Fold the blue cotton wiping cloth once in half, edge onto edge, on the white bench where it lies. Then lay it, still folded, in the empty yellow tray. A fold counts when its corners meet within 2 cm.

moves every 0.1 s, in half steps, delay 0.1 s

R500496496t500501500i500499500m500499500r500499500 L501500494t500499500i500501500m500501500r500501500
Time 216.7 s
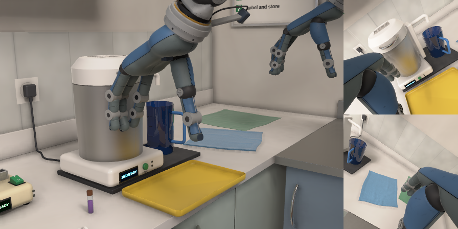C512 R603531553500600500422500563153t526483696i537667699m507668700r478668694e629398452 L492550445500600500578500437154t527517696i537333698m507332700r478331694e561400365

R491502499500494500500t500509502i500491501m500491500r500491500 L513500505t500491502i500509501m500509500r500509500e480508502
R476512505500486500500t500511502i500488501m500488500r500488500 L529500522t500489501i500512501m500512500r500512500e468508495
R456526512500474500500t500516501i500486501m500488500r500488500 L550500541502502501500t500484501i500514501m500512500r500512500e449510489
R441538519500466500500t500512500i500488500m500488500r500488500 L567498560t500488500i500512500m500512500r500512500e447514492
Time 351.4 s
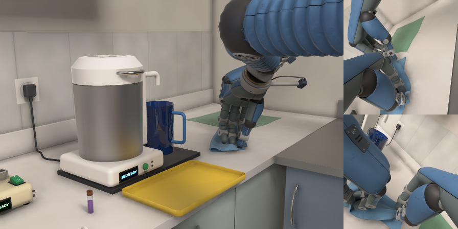C512 R555574578489599505402489517000t527565698i537589700m507585700r478581694e633435505 L552587543484599503514505401000t528430697i537404699m506417701r478415693e532498405

hold
hold
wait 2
R502494497 L495490493
R504492498 L492478493
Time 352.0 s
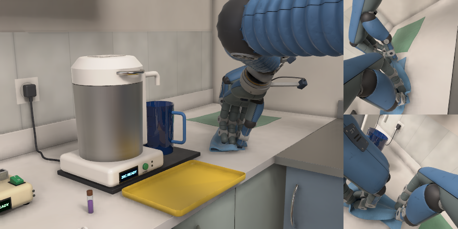C512 R555574578489599505402489517000t527565698i537589700m507585700r478581694e633435505 L552587543484599503514506401000t528430697i537404699m506417701r478415693e532497405

R506490497 L487462495
R506488497 L484450495
R507488495 L484442495e506488506
R507488495 L484442495e507488504
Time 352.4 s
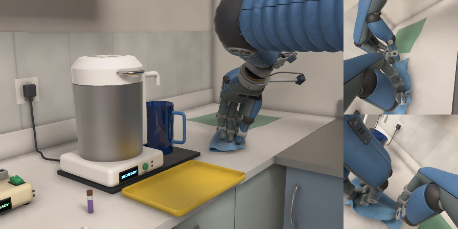C512 R556573578489599505402489517000t527565698i537589700m507585700r478581694e634434505 L550582543484599503514505401000t528430697i537404699m506417701r478415693e530493404

R507490495 L484446495e507492504
R505490496 L483450497e509496505
R505492496 L490466497e513504510
Le516508512
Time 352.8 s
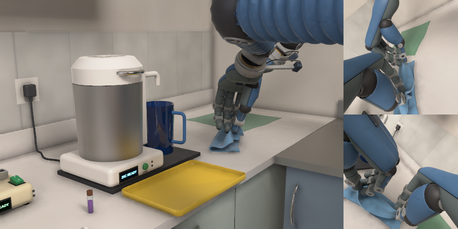C512 R557571578489599505402489517000t527565698i537589700m507585700r478581694e635434505 L548573543484599503514505401000t528430697i537404699m506417701r478415693e529490403

L500492496
hold
hold
hold
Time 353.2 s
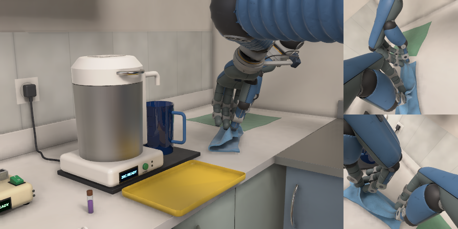C512 R557572578489599505402489517000t527565698i537589700m507585700r478581694e635434504 L547572543484599503514505401000t528430697i537404699m506417701r478415693e529490403

hold
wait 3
R495482497501502503500 L490480497502500504500
R488466500502504504500 L479464500506498510500
R478444501503508506500 L461440503512498516500
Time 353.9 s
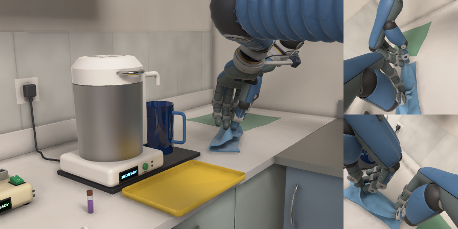C512 R557571578489599505402488517000t527565698i537589700m507585700r478581694e635433504 L547571543483599503514506401000t528430697i537404699m506417701r478415693e529488403

R471430502505510507500e492486486 L453424505514498520500e498474496
R462420506507508511500e497486489 L443414511514498520500
R456416512508506514500e503492495 L440410516513500521500
R452418518511504518500e510500506 L436412523513500521500
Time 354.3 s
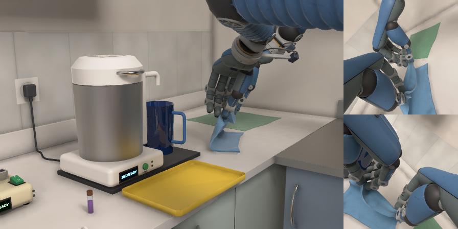C512 R551560580484598508404483522000t527565698i537589700m507585700r478581694e637427501 L538559545472596511514515402000t528430697i537404699m506417701r478415693e526481401

R452420523511502520500e515508514 L437414528511500520500
R447422527512500523500e514516520 L433416531511500520500
R442426529512500523500 L431418531511500520500
R435436532510500522500 L426428531513500521500
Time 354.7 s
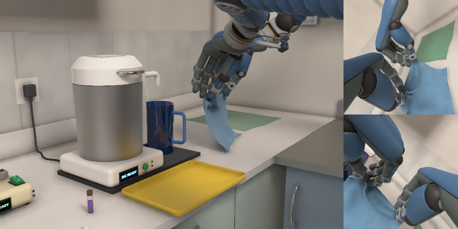C512 R542547585474595515407471521000t527565698i537590700m507585700r478581694e641426501 L526545551462591516512522403000t528430697i537404699m506417701r478415693e528476401

R431448531510500519500 L423440534511500520500
R436458527509500517500 L429454530511500518500
R447470523508500514500 L444466525508500514500
R467478513 L467476513
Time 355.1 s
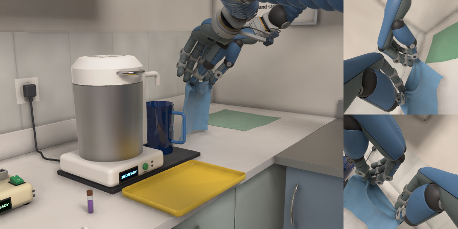C512 R530539590465592519410461520000t527566698i537590700m507585700r478581694e641429504 L513536558453586520510528404000t528430697i537404699m506417701r478415693e531475403

L485484503506500506500
hold
hold
R502496497501500503500
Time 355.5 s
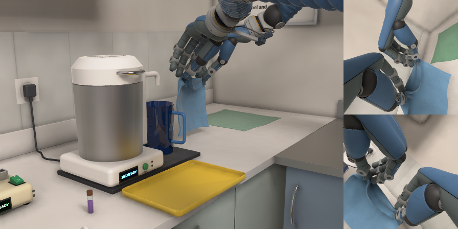C512 R527537592462590520411458519000t527566698i537590700m507585700r478581694e641430505 L510534559450584522509531405000t528430697i537404699m506417701r478415693e531474403

R502498497
hold
hold
hold
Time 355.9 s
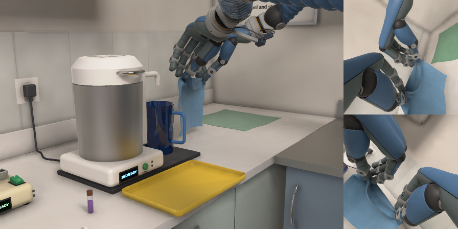C512 R527537592461590520411458519000t527566698i537590700m507585700r478581694e642431506 L510534559450584523509531405000t528430697i537404699m506417701r478415693e531474403

hold
hold
hold
hold
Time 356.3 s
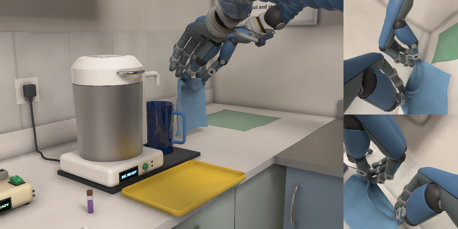C512 R527537592461590520411458519000t527566698i537590700m507585700r478581694e642431506 L510534559450584523509531405000t528430697i537404699m506417701r478415693e531474403

hold
hold
hold
hold
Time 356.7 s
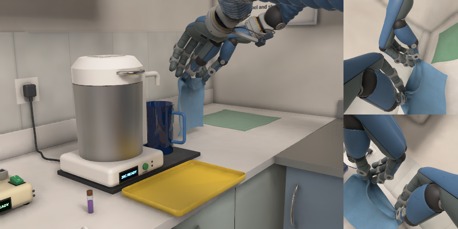C512 R527537592461590520411458519000t527566698i537590700m507585700r478581694e642431506 L510534559450584523509531405000t528430697i537404699m506417701r478415693e531474403

hold
hold
hold
hold
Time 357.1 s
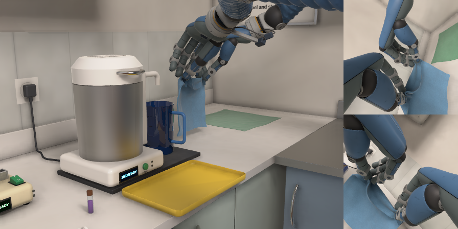C512 R527537592461590520411458519000t527566698i537590700m507585700r478581694e642431506 L510534559450584523509531405000t528430697i537404699m506417701r478415693e531474403

hold
hold
hold
hold
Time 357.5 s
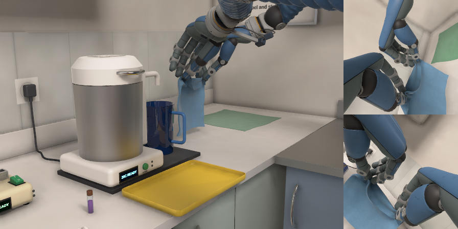C512 R527537592461590520411458519000t527566698i537590700m507585700r478581694e642431506 L510534559450584523509531405000t528430697i537404699m506417701r478415693e531474403

hold
hold
hold
hold
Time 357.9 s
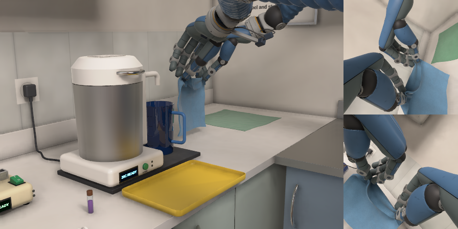C512 R527537592461590520411458519000t527566698i537590700m507585700r478581694e642431506 L510534559450584523509531405000t528430697i537404699m506417701r478415693e531474403

hold
hold
hold
hold
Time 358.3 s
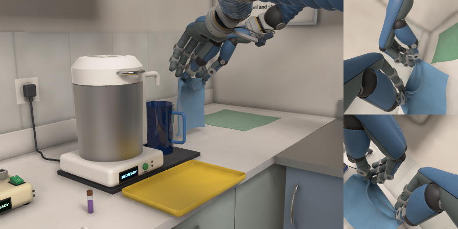C512 R527537592461590520411458519000t527566698i537590700m507585700r478581694e642431506 L510534559450584523509531405000t528430697i537404699m506417701r478415693e531474403

hold
hold
hold
R502506497 L504518493e513538514
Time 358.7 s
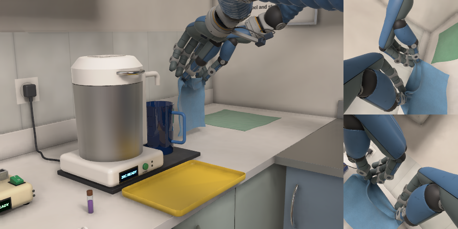C512 R527537592461590520411458519000t527566698i537590700m507585700r478581694e642431506 L510534559450584523509531405000t528430697i537404699m506417701r478415693e531474403

R506516494 L507538492
R519530488e491528516 L519558483
R535538479500500500500e506522517 L535564476500502500500
R556538468498500499500 L558554464498502499500
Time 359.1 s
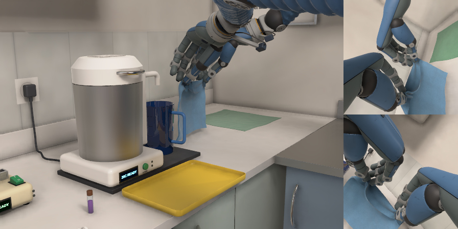C512 R529541591462590520411458519000t527566698i537590700m507585700r478581694e643431507 L511540559450584523509531405000t528430697i537404699m506417701r478415693e529478402

R571534458499500497500 L574544457497504498500
R578530453498500496500 L583534453495504497500
R581532452496500495500 L584534452493504496500e501512503
R576538457495498493500 L580538454492504493500e503518506
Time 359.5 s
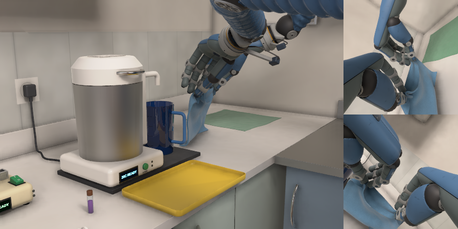C512 R540547586462590521411459520000t527566698i537590700m507585700r478581694e654428508 L523548552451584524507531405000t528430697i537404699m506417701r478415693e526477400

R573546459494498490500 L579546456491504492500e505524507
R567552460493498489500 L574552457490504489500e505526507
R564554461493498489500 L573556459488504488500e508528510
R563556463492500486500 L570556460489504487500e507530508
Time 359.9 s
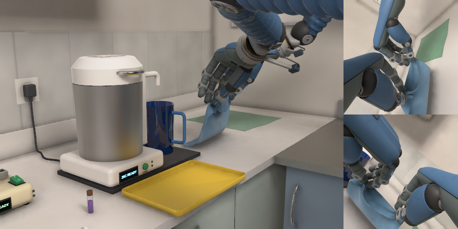C512 R552555579466592518409463520000t527566698i537590700m507585700r478581694e659427509 L536556546455586522505528404000t528430697i537404699m506417701r478415693e524479399

R564558461492500486500 L570556460489504487500e509534512
R563558463493500484500 L570556460489504487500
R563558463493498484500 L567556460489506487500
R560560465491498483500 L569560461487508486500
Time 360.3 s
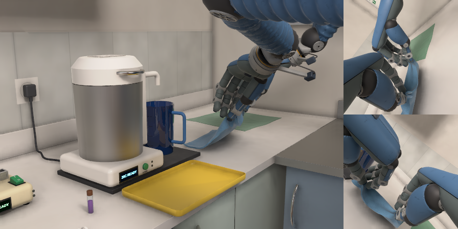C512 R562564574472595515407469522000t527566698i537590700m507585700r478581694e660427509 L546565540461590519505523403000t528430697i537404699m506417701r478415693e524482399

R559560467489500482500 L563558463488508484500
R550554469491500483500e466520506 L559552467490508485500e505538507
R540544475494500487500 L547542472491506488500e502540504
R526526483496500491500 L530526480493504492500e506530506
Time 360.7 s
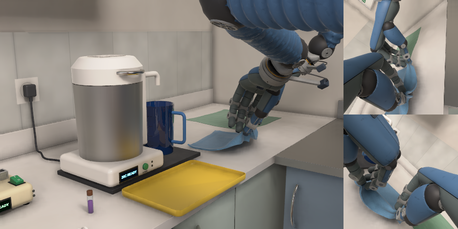C512 R573576568482598510405480523000t527565698i537590700m507585700r478581694e659429510 L559576534470594515502516401000t528430697i537404699m506417701r478415693e524487400

hold
hold
hold
hold
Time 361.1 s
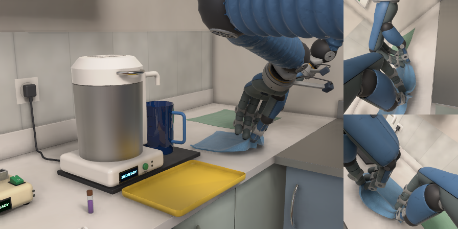C512 R575579567484598508404483523000t527565698i537590700m507585700r478581694e657429510 L562579532472595513501514401000t528430697i537404699m506417701r478415693e524488400

hold
hold
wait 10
Rt502521492i499488495m500495497r500502500 L500496493t501485494i500507498m501506496r500498500
R502494497t501502497i500501498m500507499r500510500 L497494489t499503499i500498500m501492499r500488501
